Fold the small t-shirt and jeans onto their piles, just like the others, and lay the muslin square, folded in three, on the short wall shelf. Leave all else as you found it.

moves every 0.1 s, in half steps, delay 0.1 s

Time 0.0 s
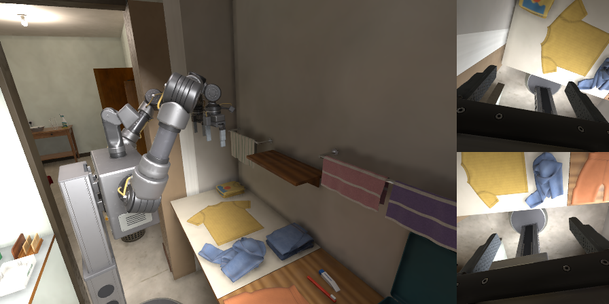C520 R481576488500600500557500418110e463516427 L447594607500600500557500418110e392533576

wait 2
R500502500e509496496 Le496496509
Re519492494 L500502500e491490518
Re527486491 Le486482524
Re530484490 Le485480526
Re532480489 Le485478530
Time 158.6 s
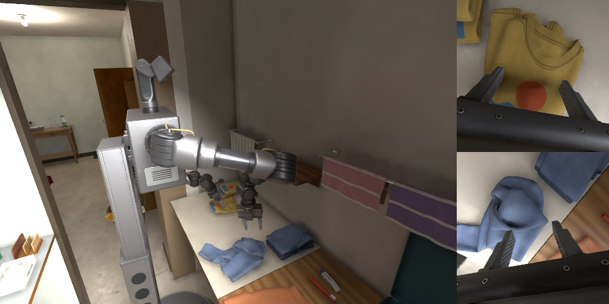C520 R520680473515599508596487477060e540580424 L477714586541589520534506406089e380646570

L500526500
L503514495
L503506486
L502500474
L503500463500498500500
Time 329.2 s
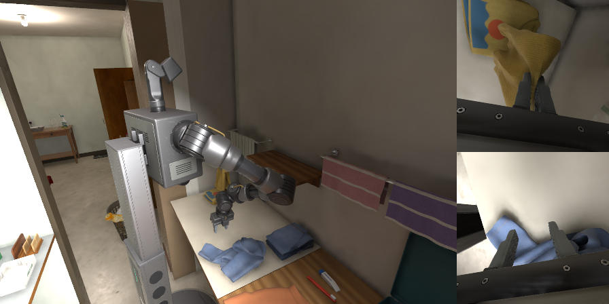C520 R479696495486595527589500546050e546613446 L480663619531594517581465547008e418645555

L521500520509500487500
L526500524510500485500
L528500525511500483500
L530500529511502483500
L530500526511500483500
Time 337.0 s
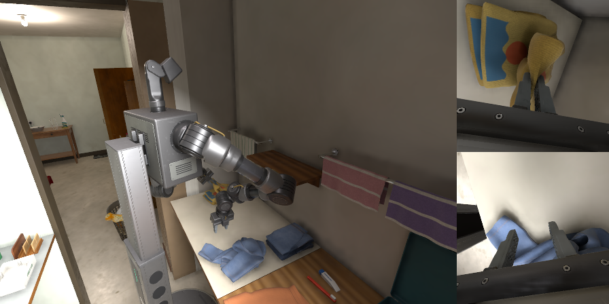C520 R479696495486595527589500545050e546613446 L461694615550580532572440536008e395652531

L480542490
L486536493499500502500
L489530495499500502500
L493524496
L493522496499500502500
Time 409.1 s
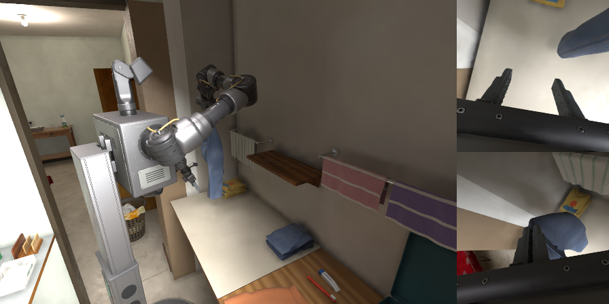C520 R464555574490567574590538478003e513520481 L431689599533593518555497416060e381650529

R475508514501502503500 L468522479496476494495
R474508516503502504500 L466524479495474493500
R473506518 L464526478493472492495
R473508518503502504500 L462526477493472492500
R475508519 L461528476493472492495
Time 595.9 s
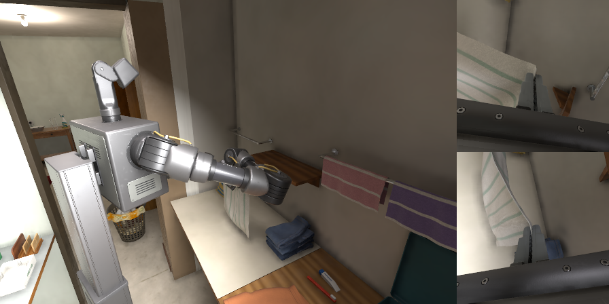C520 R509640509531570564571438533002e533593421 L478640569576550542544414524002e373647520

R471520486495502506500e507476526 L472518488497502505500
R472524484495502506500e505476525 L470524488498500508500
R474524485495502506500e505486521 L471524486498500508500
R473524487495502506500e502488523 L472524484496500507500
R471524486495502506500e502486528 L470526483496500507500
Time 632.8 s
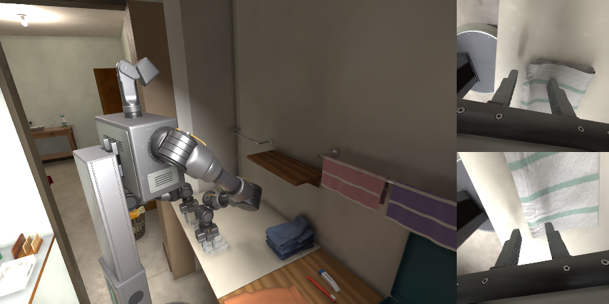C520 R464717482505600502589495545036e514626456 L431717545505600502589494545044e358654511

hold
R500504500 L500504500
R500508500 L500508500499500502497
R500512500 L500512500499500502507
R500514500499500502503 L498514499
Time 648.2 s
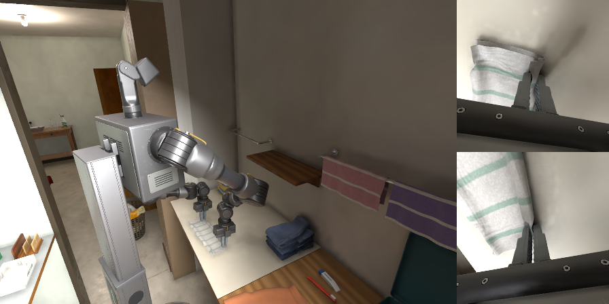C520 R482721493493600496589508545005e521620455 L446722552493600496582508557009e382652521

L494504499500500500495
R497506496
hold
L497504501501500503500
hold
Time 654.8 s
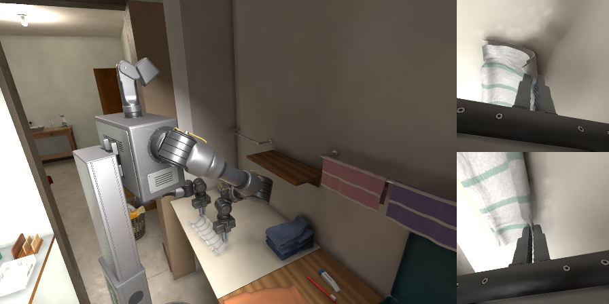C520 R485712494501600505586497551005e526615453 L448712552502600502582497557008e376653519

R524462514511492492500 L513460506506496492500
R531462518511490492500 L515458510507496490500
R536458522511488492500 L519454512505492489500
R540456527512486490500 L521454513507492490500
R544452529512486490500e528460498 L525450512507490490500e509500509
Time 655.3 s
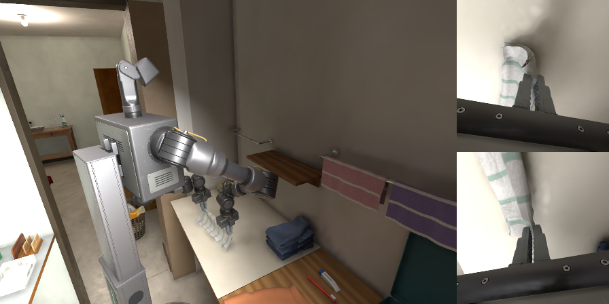C520 R492703498507599514581486558005e532608451 L451702554510599508579488560008e375653521

R547452530511488492500 L524452514506488492500e511498510
R547452535511488492500 L524454514504488491500e513498511
R547454532511488492500 L522456513504488491500
R547456532511488492500 L521458513504488491500
R541460529510488494500 L519460512504490491500
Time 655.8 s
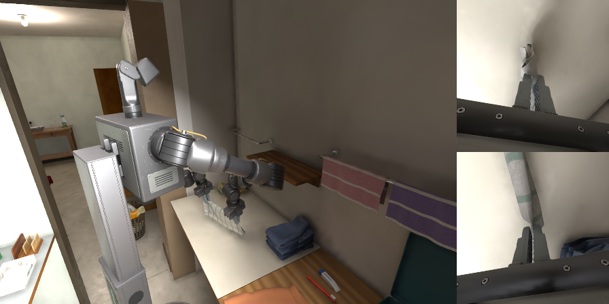C520 R504691506512596524572475564005e538598449 L457690558516598514571478567008e377652524

R538464528508490493500 L517466511504492493500
R530472521507492495500 L515472510504492496500
R522478518506494496500 L512480508504494497500
R513488509 L509488504
hold
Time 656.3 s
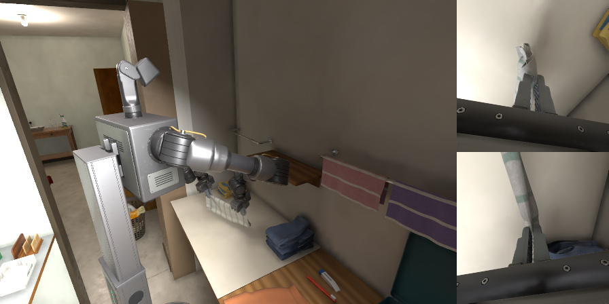C520 R511684512514594531567468568005e541594447 L461683560520596518566473570008e379652528

R500500500 L500500500
hold
hold
hold
hold
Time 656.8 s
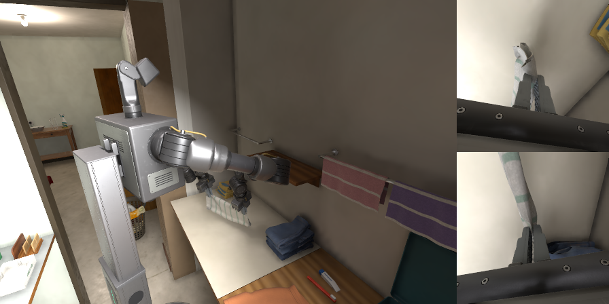C520 R512683512514594531566468568005e541594447 L461683560520596518566473570008e379652528

hold
hold
hold
hold
hold
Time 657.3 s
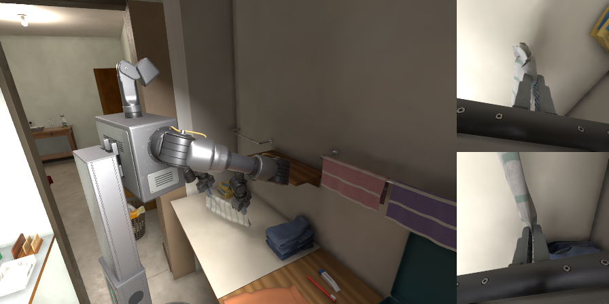C520 R512683512514594531566468568005e541594447 L461683560520596518566473570008e379652528

hold
B498500493
B495500478
B490500461
R501498494 L501496494 B487501446
B484501437
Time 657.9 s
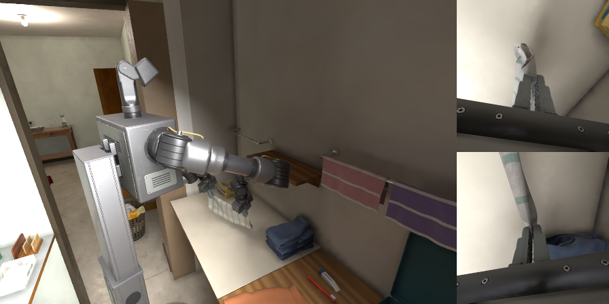C520 R514684502516594529572468562005e537594430 L467683554521596516571473565008e384652527

B483501433
L500500500 B483501435
B485501440
B488501452
L499502502498500499500 B492500468
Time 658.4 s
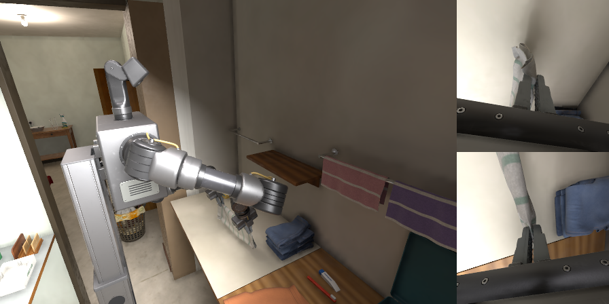C520 R515683468523594525584468544005e522594395 L482683529524596512584473547008e394651524

B496500484
R500500504 L498502504
L499500506
L500500504
hold
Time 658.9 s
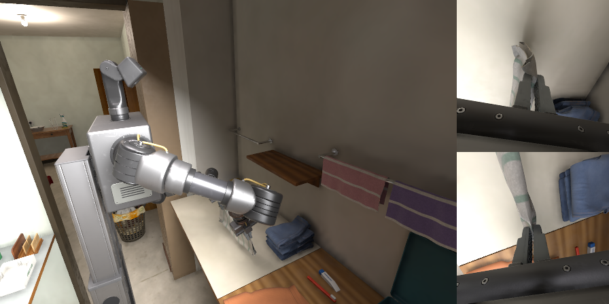C520 R514683463524594524585468541005e520594391 L483683525525596510586473544008e395652522

hold
hold
hold
hold
hold
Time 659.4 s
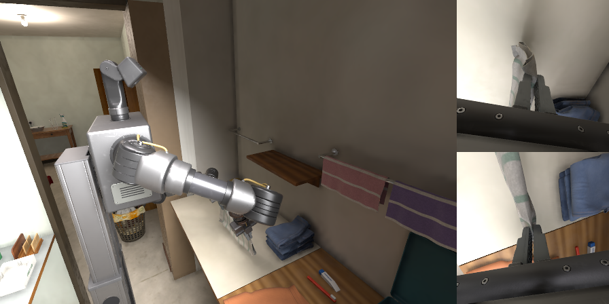C520 R514683462524594524585468541005e519594391 L483683525525596510586473544008e395652522

R500500500
hold
hold
hold
hold
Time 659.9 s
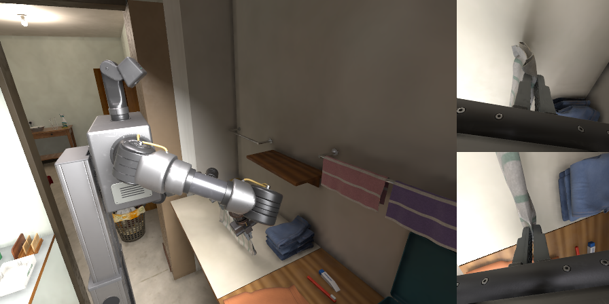C520 R514683462524594524585468541005e519594391 L483683525525596510586473544008e395652522

hold
hold
R503488499501500498500 L504488500501500498500
R508474502503500499500 L511476501503500495500
R514460503504500497500 L516462504503500490500
R518454504504500496500 L518456504503500490500
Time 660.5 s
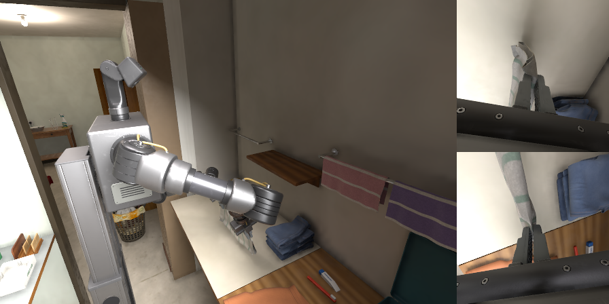C520 R515680463524594525585467541005e520591390 L485680525527596511585470543008e396651524

R519446503504500496500 L521448504504500488500
R521438504506500496500 L523442503504500487500
R524434505506500496500 L525436504504500484500
R526432506507500495500 L525434504504500484500
R525430508507500495500e512450490 L523432503505500485500
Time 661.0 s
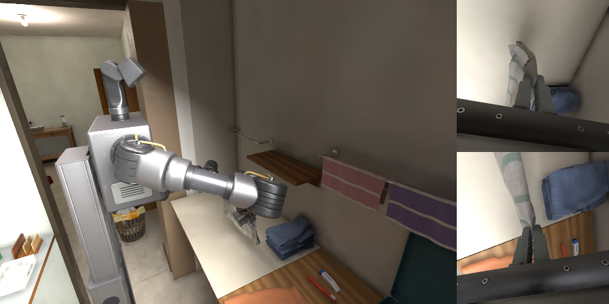C520 R520666464527591530584462539005e523583387 L490666526538591514581460542008e400650527

R525430508505500494500 L522434504505500485500
R524434510504500496500 L523434507504500484500
R526438511505500494500 L525436508504500484500
R523440512505500494500 L524438510505500485500
R521440511504502493500 L523440512504500487500
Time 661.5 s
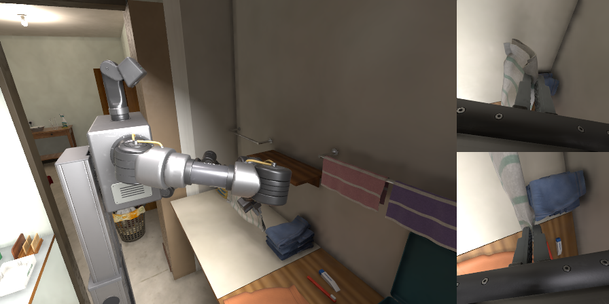C520 R527650466532588534582456537005e525572386 L496650527550585517575448541008e407647532

R523436512503502495500 L521438513503502486500
R525432512504500493500 L522436513504502484500
R526430511504500493500 L523432512504500482500
R524430510504500493500 L523430512504500482500e528484512
R525432512504502493500 L523430512504500482500e529486505
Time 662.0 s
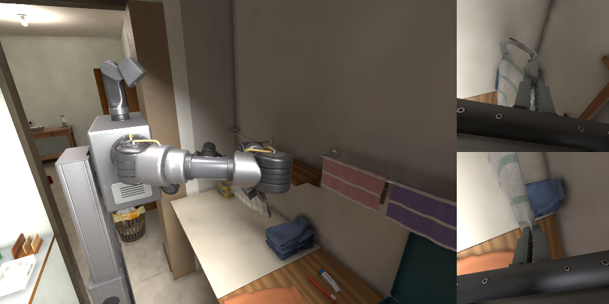C520 R533634469537585537579450535004e526562386 L502634530561577520567437538008e413644535

R525434512504502493500 L525432512504500482500e530484506
R524436514504500493500 L526434511504500484500e532482512
R524436514504500493500e497444501 L525436512504500484500
R524442514504500493500e496442503 L525442512503500486500
R525448512504502493500e496448504 L527448513504500488500
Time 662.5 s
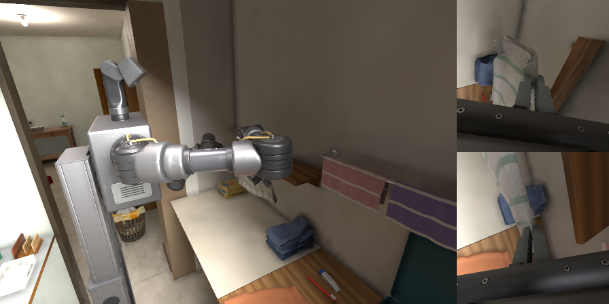C520 R539618472542582539577445533004e525550387 L508618533571567522558427536008e420639537

R524456514504502493500 L528456512503502490500
R527464513503500495500 L525464512502502492500
R530470512503500495500 L525468512502500492500
R528476512503500495500 L525472512
R527478513502502492500 L528476512503500495500
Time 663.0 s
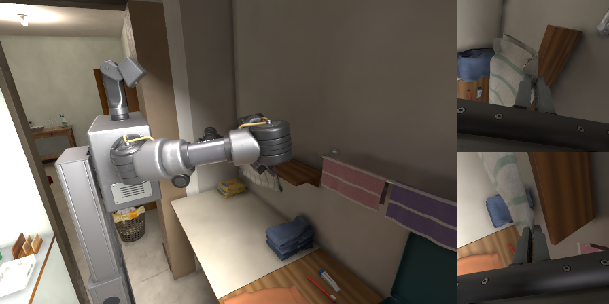C520 R545608475546579541574440531004e525545388 L514609536576561523553422534007e427635538

R529478514502502492500 L528476512
R530478515501502494500 L529480514502500496500
R533480514501502494500 L530480517500500496500
R530484515499502493500 L530486517
R529486514 L530486515502500496500
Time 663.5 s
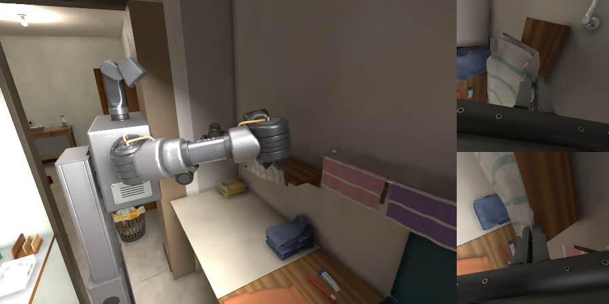C520 R553603479551576541571436530004e525544391 L522604540578558523550420533006e432632537

R528490516500500496500 L529490514
R528492516500500496500 L529494514
R529498514 L529498514
R530502515 L530502515499500502500
R530508515498502499500 L531508518498500504500
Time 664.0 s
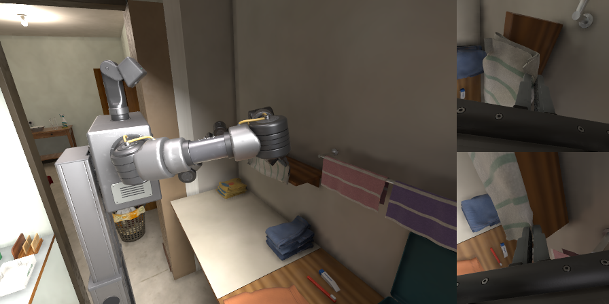C520 R560602482554574540569434530004e525544394 L529602543578557524549419533006e436629537

R532510516 L531510518498500504500
R532512516 L531510518497500505500
R534514517 L531512518498500508500
R531516518 L532514516498500508500
R532516516499500497500 L531516513498500508500
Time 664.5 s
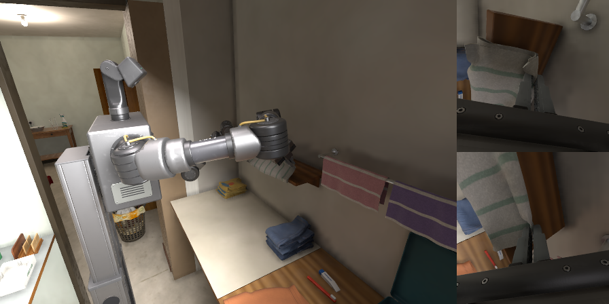C520 R568605487554575539569434530004e525547399 L537605548575562523554423534007e441625535

R529514514 L530518512498500508500
R527514513 L529518514498500508500
R525514512 L526514515498500508500
R525514512 L525512512497500505500
R523512512498500499500 L524510510497500505500
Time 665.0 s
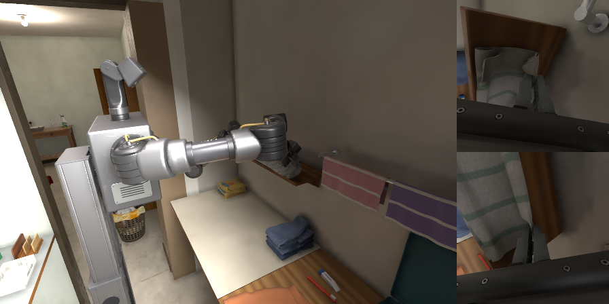C520 R575608490555574538569434530004e525550404 L544609551571567521559427535007e445620534

R521512511 L522510509497500505500
R521510511498502499500 L522508513499498506500
R523512512499502497500 L522508513499498506500
R522510513 L522510513499500506500
R523510512 L521510513497500505500
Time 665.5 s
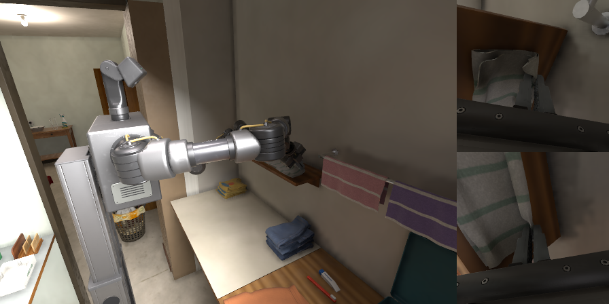C520 R581611493556574537568434531004e525552409 L550611554567571521562431537007e449615534

R520506510498500499500 L518510509498500504500
R517506511 L516508508498500504500
R512504508 L513506506
R509504504 L511504505498500504500
R505504503
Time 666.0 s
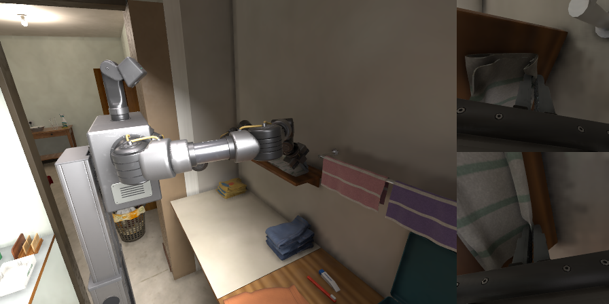C520 R585613495556574537568434531004e524553413 L554614556565574520564434538007e452611534

R502502501
R500500500500502500500
hold
hold
R502498501500500500504 L501500503500500500505
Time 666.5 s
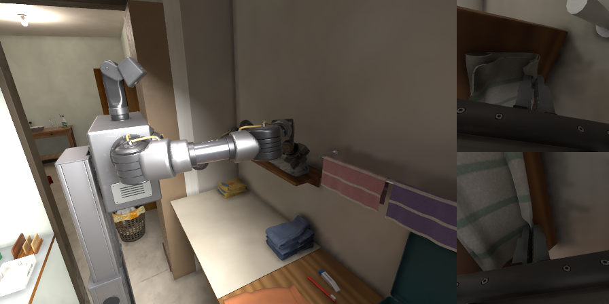C520 R585614496556574536568434531004e524554413 L555614557564574519565434538007e453610534

R503498499500500500512 L504498502500500500510
R504496500 L504496502
R506496501500500500512 L504496502500500500515
R507498504 L505498503
R509500504 L507500504
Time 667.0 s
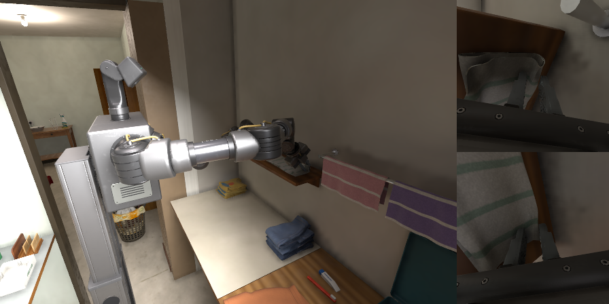C520 R586613496556574536568434531022e524553414 L556613557564574519565434538021e453609535

R513500506 L511500505
R516500508 L514500507
R518500509 L517500511
R520500510 L521500513
R521500511 L521500513
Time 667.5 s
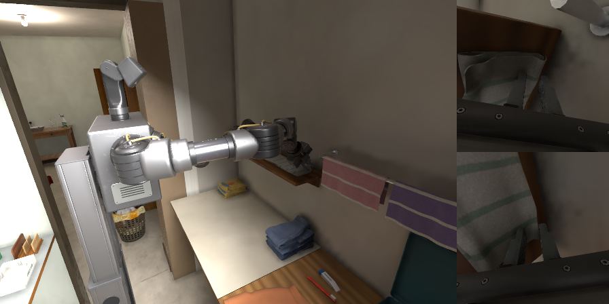C520 R590612497556575536568434531022e523554418 L559613559564574519565434538021e455605535

R521500513 L521500513
R516500508 L515500510
R511500505 L511498505
R504494502 L504494500
R500486500 L501486498501500498500
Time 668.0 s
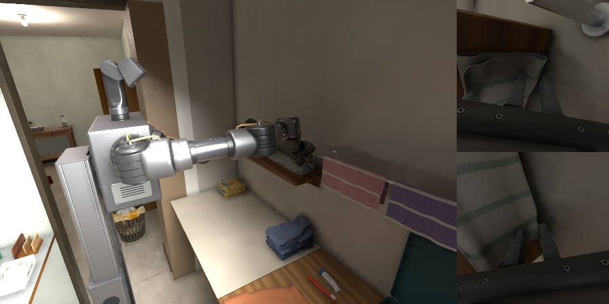C520 R594612500556575536568434531022e522554423 L563613561564575519565434538022e457602536

R496476496 L495476497502500496500
R492470494 L492470494502500496500
R488468492 L489468495502500496500
R485472495 L488472492502500496500
R480478490 L480476490502500496500
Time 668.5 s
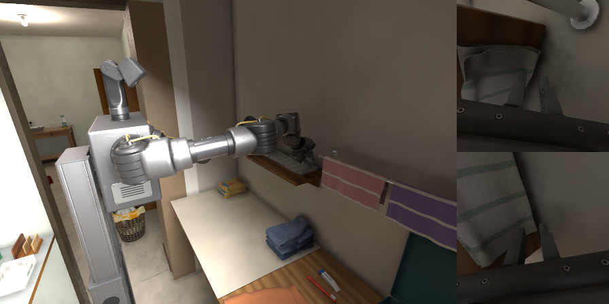C520 R592607498556574536568433531022e523550420 L561607560566573520563432537022e457602536

R473482487 L473484487502500496500
R464484482e504482460 L464486482
R455486478502498501500 L455488478499500497500
R450488475 L450488475499500497500
R450490475 L451490478501500498500
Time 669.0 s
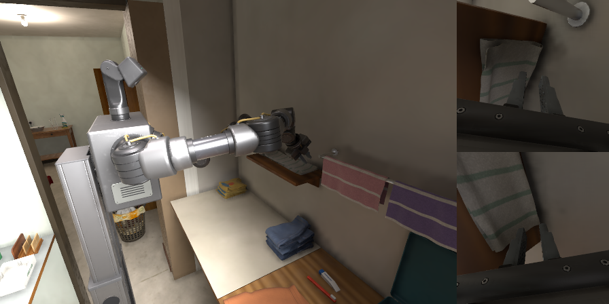C520 R584603494556574537568433531022e524547410 L553603556568571521561430537022e453610534

R460492482502500501500 L461492480501500498500
R473494487 L470496488
R486498493501498503500 L484500492
hold
hold
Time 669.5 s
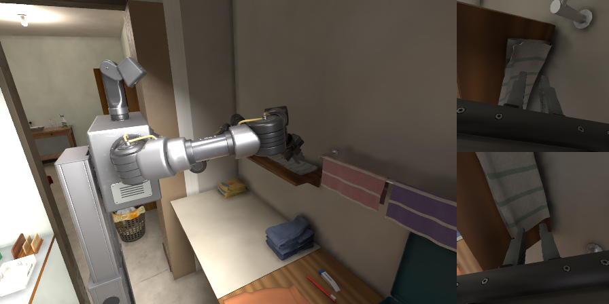C520 R576601491555574538568434531022e525546404 L545601552569570521560429537022e450614534

L500500500
hold
R492500498500500500506 L492498498501500498506
R479498492 L480498495503500495500
R467496486499500502516 L466498492502500492516
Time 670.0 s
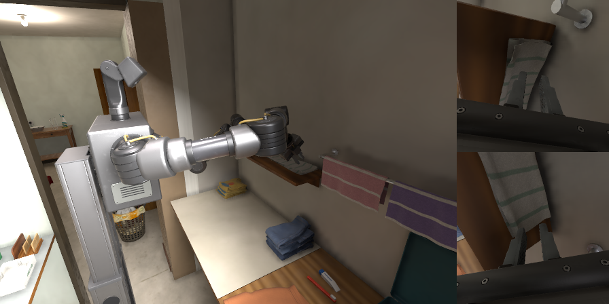C520 R575601490555574538568434531026e525546403 L544601552570569521560428536028e449616534

R457492483 L454496488504500488500
R448492479499502502511 L445492484504500487511
R444492474e498484477 L438492480504500487500e457546501
R440492472497500501512 L436492481504500487512
R442492469 L435494483504500487500
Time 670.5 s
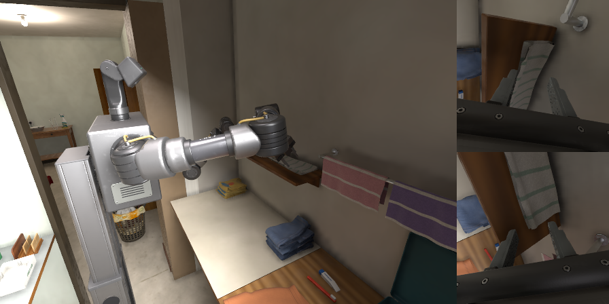C520 R563599485554575537569435531061e525543398 L531600548577560524551421534061e439626535

R442494469498500504509e494468477 L436494484504500487509
R445498472e491456482 L440494486503500490500
R445500475497500505508e491458487 L441498488502500492509
R446504478e492468494 L443502489501500494500
R448508479497498505509e491470496 L445512493503500495508
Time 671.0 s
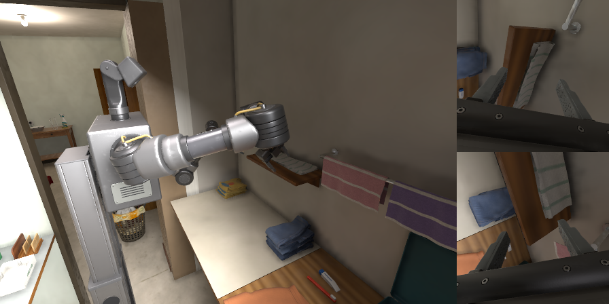C520 R549599478553577537571437531078e523535394 L516599544582552525544416532079e428635537

R451514478497498505500e489466495 L447518494502500496500
R449518477498500508508e491470496 L445526497502500496508
R445520477498500508500 L444530496e439536492
R444518479498498508507 L445532499502500496507e434534494
R448518479496498507500 L447534498e435532496
